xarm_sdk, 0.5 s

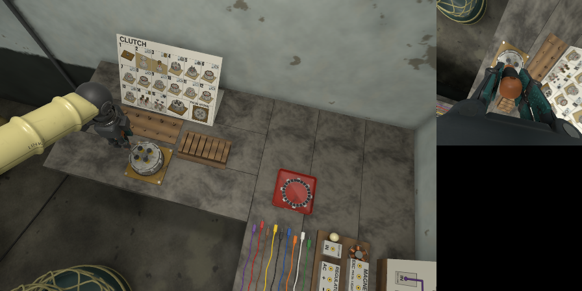R 763 -146 271, 2 3 -100, 93 36 3, 31. Base. Camera 543 -581 1071, 37 17 -91, 41 -91 0
arm.set_servo_cartesian([763.1, -146.2, 270.5, 178.0, -1.3, 111.3])
arm.set_gripper_position(235)
base.move(0.0, 0.0, 0.0)

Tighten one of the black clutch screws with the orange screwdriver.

arm.set_servo_cartesian([764.6, -146.6, 276.7, 178.9, -0.9, 97.3])
arm.set_gripper_position(0)
